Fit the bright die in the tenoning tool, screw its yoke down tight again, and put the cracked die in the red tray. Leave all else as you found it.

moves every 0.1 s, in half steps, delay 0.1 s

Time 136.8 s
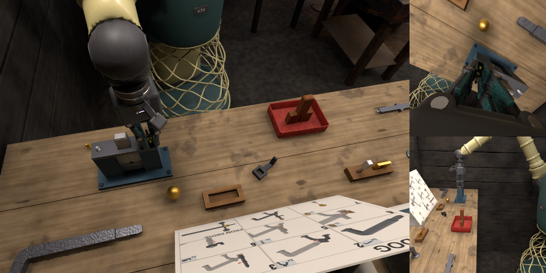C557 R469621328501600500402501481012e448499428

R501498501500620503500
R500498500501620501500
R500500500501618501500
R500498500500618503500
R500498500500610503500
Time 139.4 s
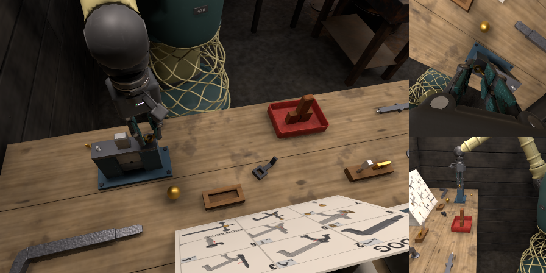C557 R469615328500600500423500436026e433499426

R500504500500380500500
R501514501501382499500
R501530501501382499500
R500532500499408499500
R500516500499456499500
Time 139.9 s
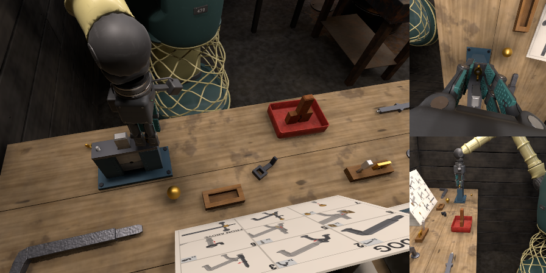C557 R469620328500600501512501401026e412506418

R501500501500490500474
hold
hold
hold
hold
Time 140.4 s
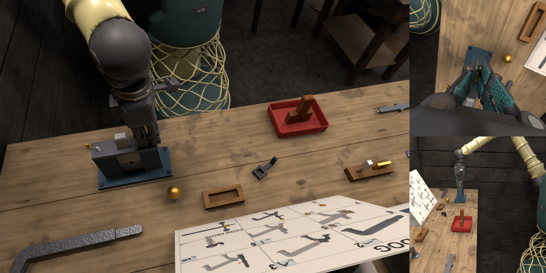C557 R469621328500600500522500403012e408509416

hold
R501500501500526500500
R501500501500574500500
R501500501500608500500
R501500501500620503500
R501500501500620503500
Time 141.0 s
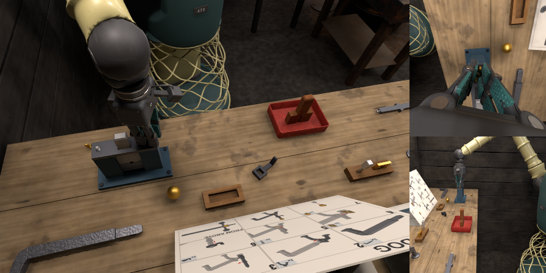C557 R469621328501600500475500403012e417504420

R501500501500620503500
R501500501501620501500
R501500501501620501500
R501500501500620503500
R501500501500620503500
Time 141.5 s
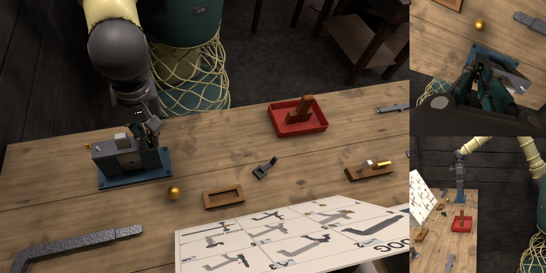C557 R469621328501600500400501492012e451500429

R501500501501618501500
R501500501501618501500
R501500501500620503500
R501500501500620503500
R501500501501592501500
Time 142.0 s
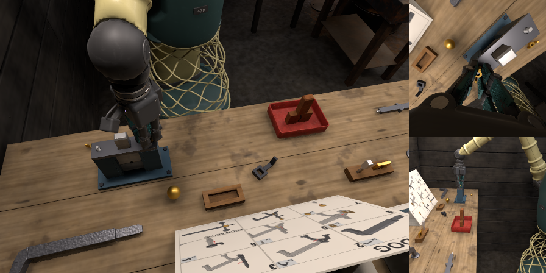C557 R469621328500600500449500586012e479506433

R501500501500544500500
R501500501500510500514
hold
hold
hold
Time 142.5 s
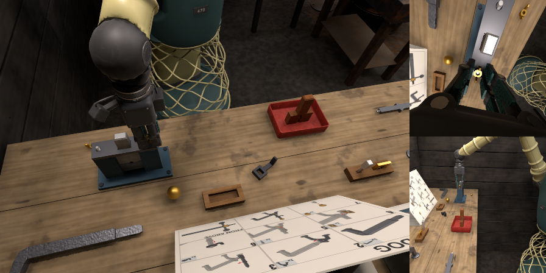C557 R470621328500600500478500598026e484507434

R499490501500474500500
R499472501500426500500
R497466500500392500500
R497476500500382500500
R501492499500380500500
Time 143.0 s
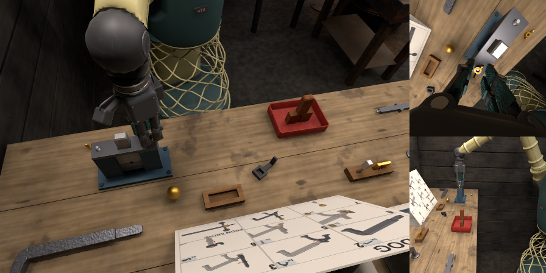C557 R469616328500600500428500569026e467501434

R503498500500380500500
R499498501500382500500
R499498501500382500500
R500500500500380500500
R503500500500380500500
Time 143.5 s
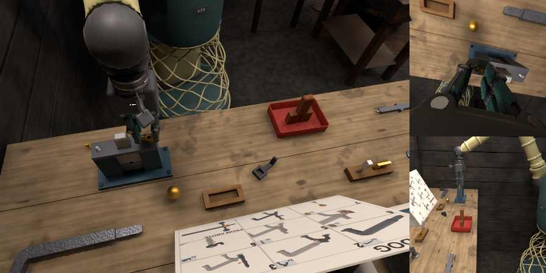C557 R469615328500600500403500476026e444498430

R501502501501382499500
R501504501501382499500
R500516500500382500500
R500530500500380500500
R500530500501408499500
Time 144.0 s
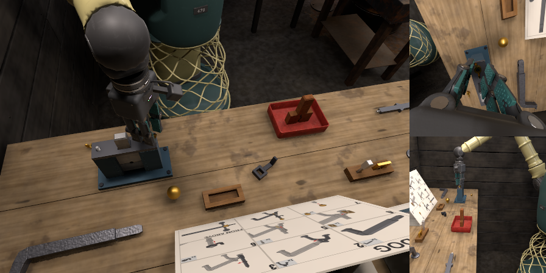C557 R469617328499600500491500400026e412506418

R500516500500456497500
R501502501499490499474
hold
hold
hold
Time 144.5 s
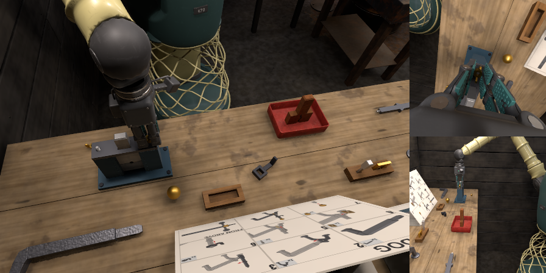C557 R469621328500600500522500403012e407509416

hold
hold
R499500501500526500500
R499500501500574500500
R500502500501608501500
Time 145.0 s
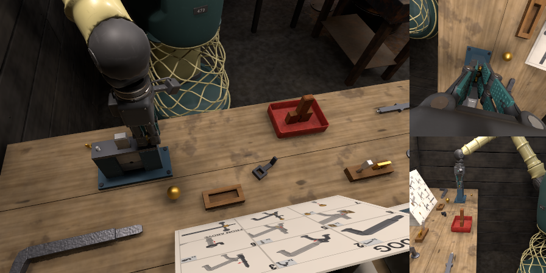C557 R469621328501600500498500400012e412506418

R501502501501620501500
R501500501500622503500
R500502500500620503500
R500502500501620501500
R500502500501620501500
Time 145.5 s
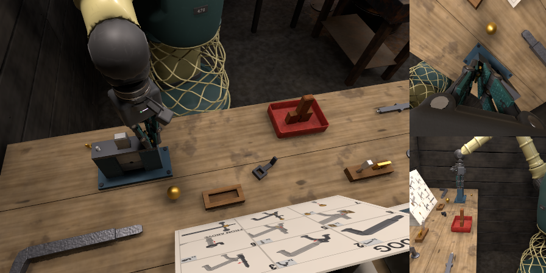C557 R469621328501600500414501449012e434500425

R500502500501620501500
R501500501500620503500
R501502501500620503500
R501502501501620501500
R501502501501618501500
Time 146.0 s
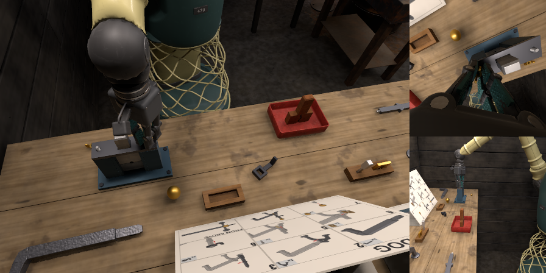C557 R469621328501600499424501565012e468502432

R501502501501618501500
R503502500501592501500
R503502500501546501500
hold
hold
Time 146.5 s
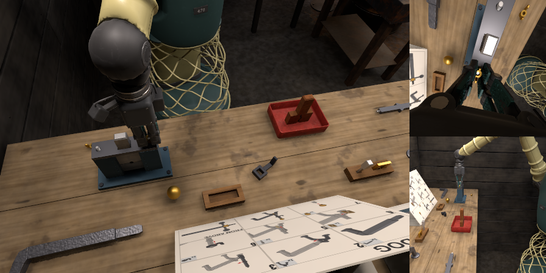C557 R469621328500600500478500598012e484507434

R501502501500498500514
hold
hold
R500498500
R500496500500492500500
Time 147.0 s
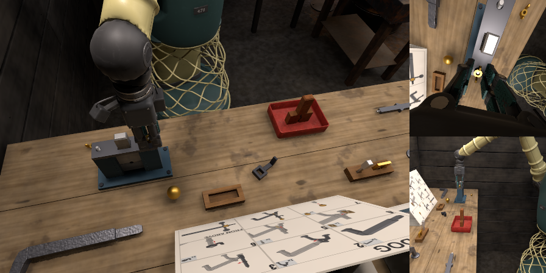C557 R469621328500600500478500598026e484508434

R500482500500450500500
R499466501500406500500
R499468501500384500500
R499484501500380500500
R501498499500380500500
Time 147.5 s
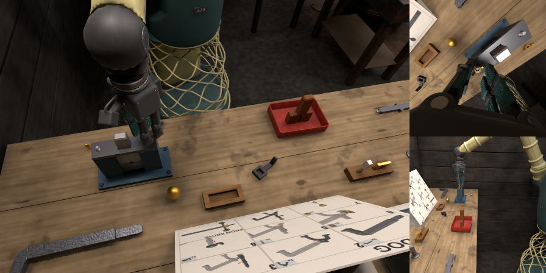C557 R469615328500600500414500551026e464500433

R500500500500382500500
R499498501500382500500
R501498501500380500500
R501500499500380500500
R500500500500380500500
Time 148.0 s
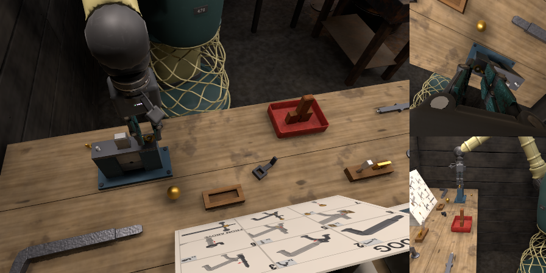C557 R469615328500600500411500454026e441498429

R501502501501382499500
R501508501501382499500
R500524500500382500500
R500536500500390500500
R501526501500432500500
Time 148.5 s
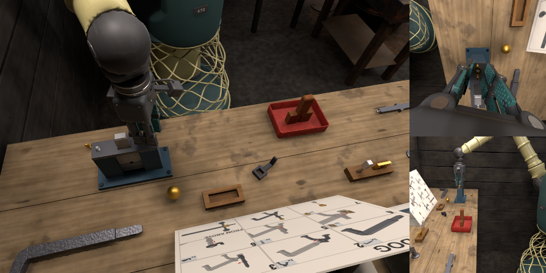C557 R469620328500600500511500401026e410507417

R501508501499476499474
R503496503
R501496501500500500500
hold
R501498501500510500500
